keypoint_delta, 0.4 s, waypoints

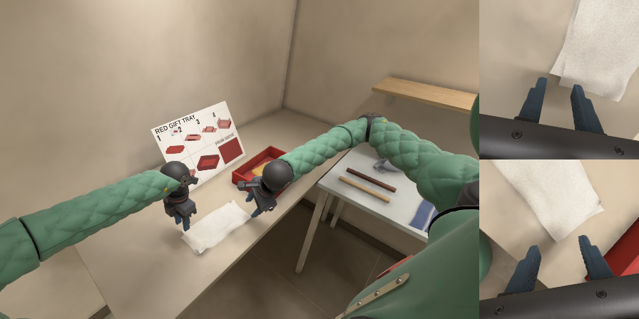R 64 615 578, -28 92 26, -32 -34 88, 50. L -175 645 522, 0 100 -2, 77 -1 -64, 33. Base. Camera 701, 2 58 82, 100 -3 0

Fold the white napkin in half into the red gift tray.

R490506486477495490516501510 L507492520518500515489501481 B500500500
